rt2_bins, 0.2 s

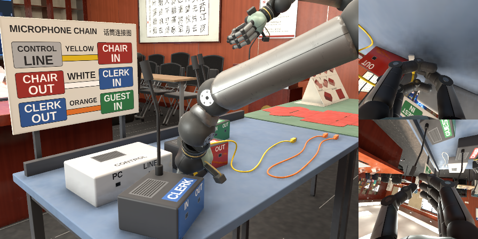R 692 -109 1157, 66 45 -60, -69 68 -25, 4, tips 0 -12 145, 23 10 147, 0 10 147, -23 10 147. L 636 387 801, 33 -60 -73, 47 78 -42, 11, tips 0 3 137, 23 19 112, 0 -26 148, -23 20 112. Base. Camera 304 1112 1135, 44 -87 -22, -89 -45 0

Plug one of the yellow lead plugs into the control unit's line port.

0 128 128 128 128 128 128 246 128 128 128 128 128 128 128 128 128 128 128 128 128 128 128 128 128 128 255 128 127 126 128 128 128 128 133 128 128 128 128 128 128 128
